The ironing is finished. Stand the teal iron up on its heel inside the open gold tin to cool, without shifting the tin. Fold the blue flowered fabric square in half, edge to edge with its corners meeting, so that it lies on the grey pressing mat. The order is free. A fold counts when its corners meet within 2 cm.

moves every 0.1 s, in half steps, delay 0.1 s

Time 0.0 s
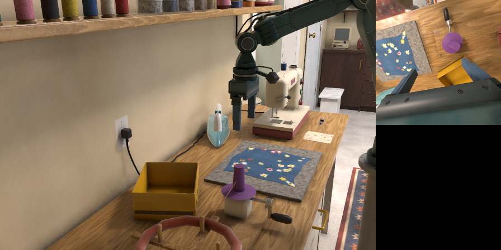C518 R540581499500600500453500412110

hold
R502504507500504500500
R504508518500510500500
R509518535500520500500
R512526549500528500500
R514532560500536500500
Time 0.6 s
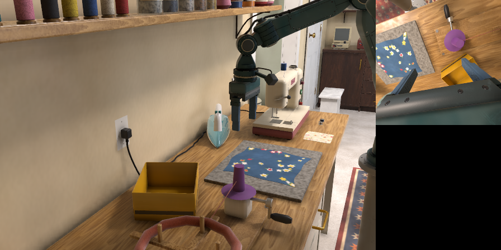C518 R541583502500600500447500415110

R516534567500540500500
R517536570500542500500
R519538571500542500500
R518538573502542501500
R518538573502542501500
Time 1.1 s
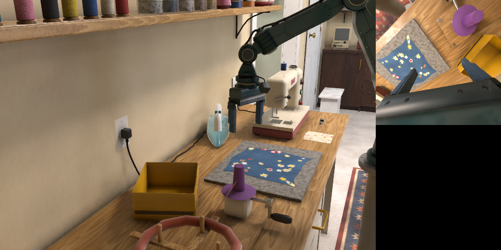C518 R545592520500600499420500439110

R516536574500542500500
R517538572500542500496
R517540572500542500500
R518542568502542501490
R518546568500542500500
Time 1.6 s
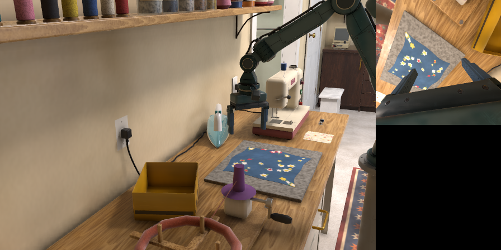C518 R549601537500600499404500471101

R516548567500542500491
R516552567500540500500
R515552565502540501490
R516556563502542501500
R514558562500542500490
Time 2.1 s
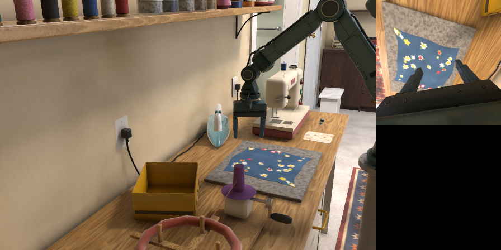C518 R553612552500600500400500502081

R516560563500542500500
R516558563500542500492
R514556560501540498500
R513550553500536500497
R510542542502528501500
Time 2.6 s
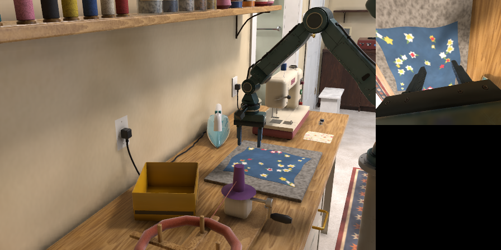C518 R557626567500600499407500537063

R507530532502520501500
R504516518500512500500
R501506509500506500500
hold
R498500499
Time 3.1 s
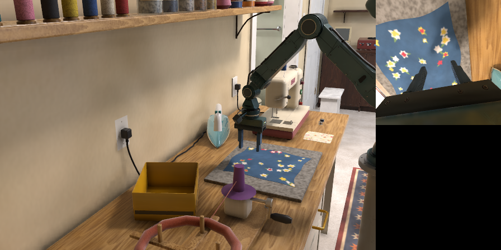C518 R558633574500600500414500552060

hold
R500504500
R500514500
R500526500
R501538498
R501544498
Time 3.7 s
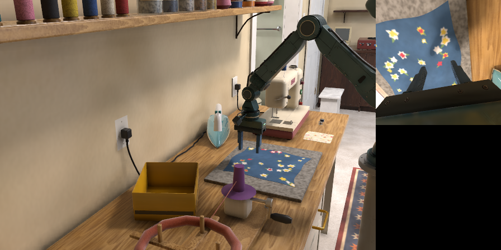C518 R558635574500600500414500551060

R500538500
R500530500
hold
R500506500
hold
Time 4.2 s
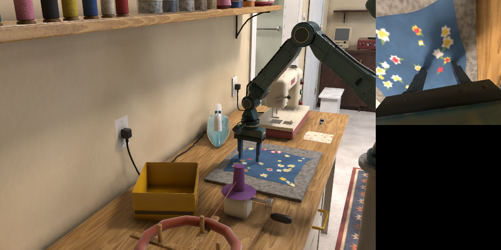C518 R558644574500600500414500551060

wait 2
R500502500
R500504500
R500506500
R500504500
R500504500
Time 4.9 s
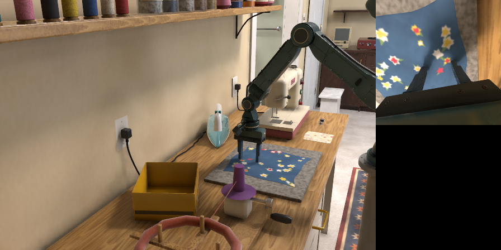C518 R558644574500600500414500551060

R500506500
hold
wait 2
R497504501
R494504504
R487504508
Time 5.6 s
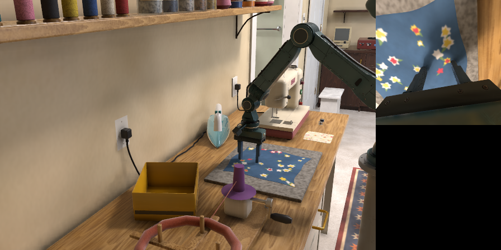C518 R558645574500600500414500551060

R481504510
R479506512
R477506511
R476506513
R476504513
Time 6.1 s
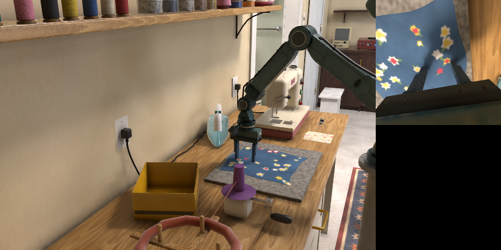C518 R554645576500600500414500551060

R479504512
R482506508
R487506506
R490506505
hold
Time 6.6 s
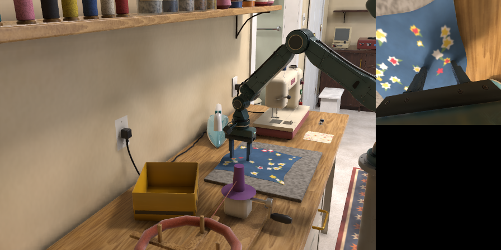C518 R550645579500600500414500551060

hold
hold
R495490502499500497500
R489478507496500494500
R481476512492500487500
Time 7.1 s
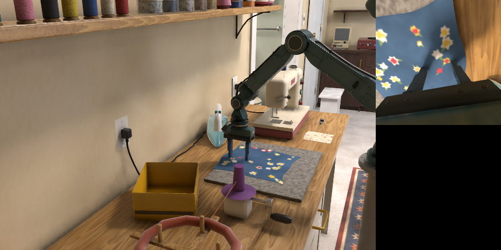C518 R549644579500600500414500551060

R473484516490500481500
R469490516488500479500
R469492516488500479500
R469494516487500478500
R470496517488500481500
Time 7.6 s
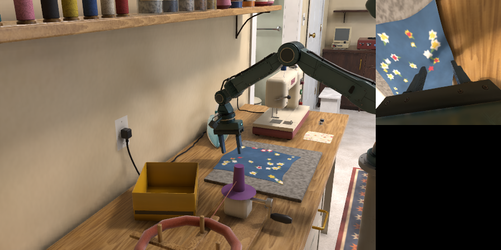C518 R542640583516598491416519551060

R479510512490500486500
R490524505495500492500
R500534500498500495500
R505532498
R510520495
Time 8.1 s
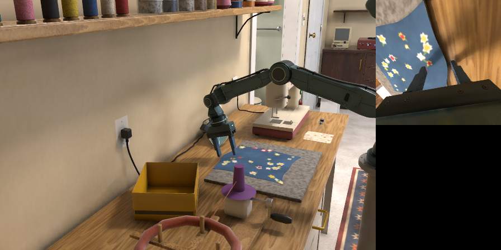C518 R539644585526596485418530549060

R515508493
R516500491
R516496491
R511488493
R510484495
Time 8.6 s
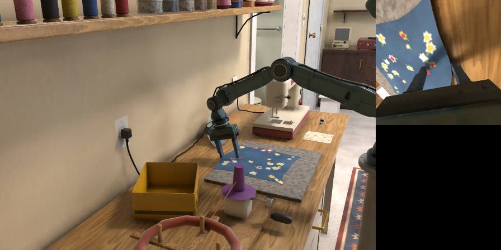C518 R542645583525596485418529549060

R508482496
R510484495
R510484495
R510488495
R505492498
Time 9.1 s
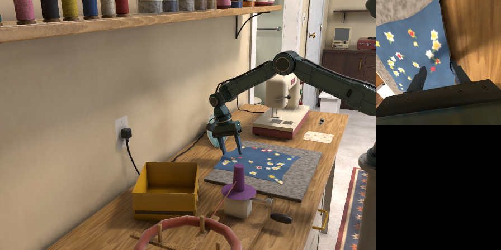C518 R544641582525596485418529549060

hold
hold
R500500500498500499490
hold
hold
hold
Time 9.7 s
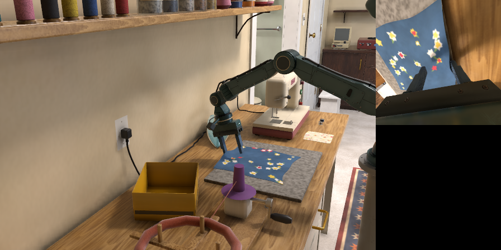C518 R544641582526595484418530549060

hold
hold
R500500500500500500490
R497500501
R495502502500500500490
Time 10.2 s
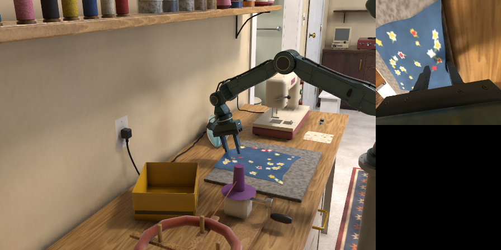C518 R544641582526595484418530549040

R494502504
R494502504500500500490
R494500504
R492500504500500500490
R492502504
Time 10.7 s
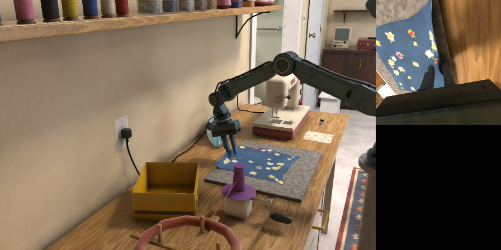C518 R543641583526595484418530549020

R492502504500500500490
R494502504
R494502504
R494504504
R494504504
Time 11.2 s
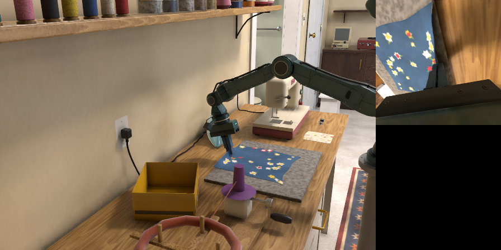C518 R541641584526595484418530549002

hold
R497504501502500501500
hold
hold
R506490496501500498500
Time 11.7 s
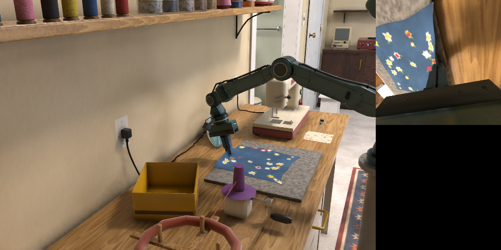C518 R541641584526595484418530549002

R514476490499500496500
R523460485496500494500
R528454480495500492500
R535452479493500489500
R541456474493500489500
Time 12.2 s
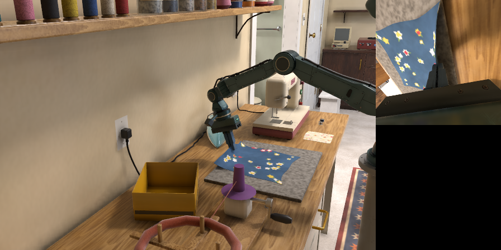C518 R545635582529594483419534548002

R549464471495500492500
R551472470496500492500
R544482473
R533490480
R519498490
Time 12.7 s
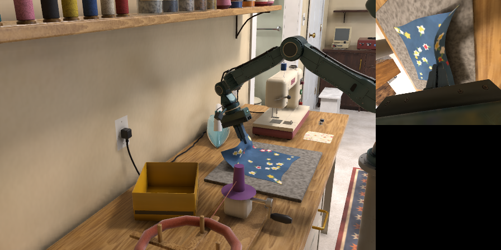C518 R555627575535591480422541547002

R508500496
hold
hold
hold
hold
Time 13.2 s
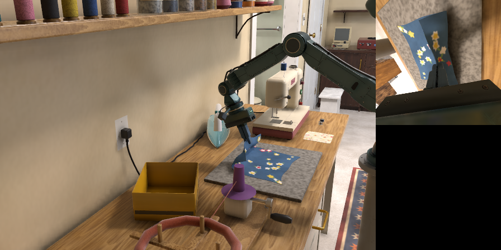C518 R558627574535591479422541547002

hold
hold
hold
hold
hold
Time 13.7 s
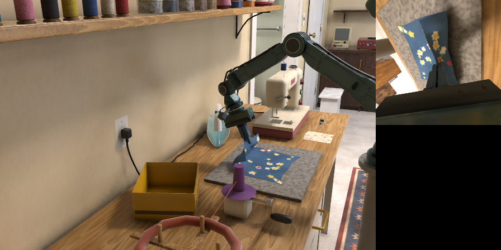C518 R558627574535591480422541547002

hold
hold
hold
hold
hold
